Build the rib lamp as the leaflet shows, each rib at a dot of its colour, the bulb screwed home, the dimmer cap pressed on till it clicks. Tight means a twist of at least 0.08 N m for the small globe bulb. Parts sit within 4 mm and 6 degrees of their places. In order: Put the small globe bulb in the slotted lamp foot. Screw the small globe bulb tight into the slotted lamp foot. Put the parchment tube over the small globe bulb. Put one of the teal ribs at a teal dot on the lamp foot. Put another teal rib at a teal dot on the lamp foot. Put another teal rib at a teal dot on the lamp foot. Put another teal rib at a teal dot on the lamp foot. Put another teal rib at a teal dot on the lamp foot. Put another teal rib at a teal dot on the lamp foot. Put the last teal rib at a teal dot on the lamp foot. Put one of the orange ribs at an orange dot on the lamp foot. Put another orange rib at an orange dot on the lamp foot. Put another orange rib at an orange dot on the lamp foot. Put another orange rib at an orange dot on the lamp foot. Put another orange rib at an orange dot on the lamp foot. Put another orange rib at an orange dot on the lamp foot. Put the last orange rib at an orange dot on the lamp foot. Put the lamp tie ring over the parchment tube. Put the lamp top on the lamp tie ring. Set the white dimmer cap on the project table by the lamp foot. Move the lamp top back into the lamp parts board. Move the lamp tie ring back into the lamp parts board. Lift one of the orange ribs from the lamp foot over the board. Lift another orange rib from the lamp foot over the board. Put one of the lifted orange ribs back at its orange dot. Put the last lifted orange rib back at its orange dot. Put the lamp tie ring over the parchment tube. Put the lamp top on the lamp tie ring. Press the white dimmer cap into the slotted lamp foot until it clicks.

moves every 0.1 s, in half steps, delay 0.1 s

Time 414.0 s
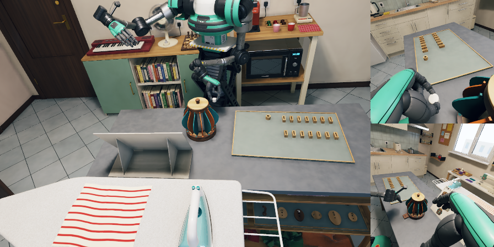C539 R412623589548588506546481413096t515488623i521606624m504606625r487607622l472604602e410631667 L517711554495591458401500512007t515468624i515436625m507455563r490457556l478459551e564681622

B498476491
L494498506 B497466487
B496462486
R492500509 B497463487
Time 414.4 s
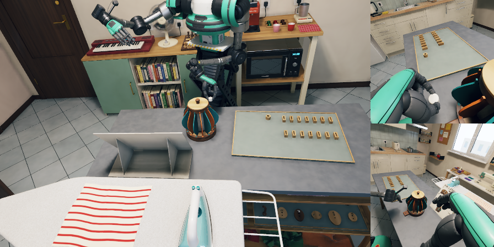C539 R403623599548588505543482412096t515488623i521606624m504606625r487607622l472604602e401631680 L507711561494591458401500515007t515468624i515436625m507455563r490457556l478459551e554681630

B498471490
B499484494
hold
hold
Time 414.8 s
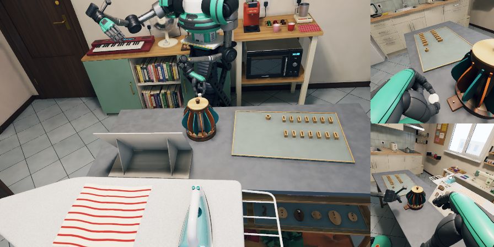C539 R392624611548587503541481411096t515488623i521606624m504606625r487607622l472604602e396631687 L496710570493590458402501517007t515468624i515436625m507455563r490457556l478459551e547681634

hold
hold
hold
hold
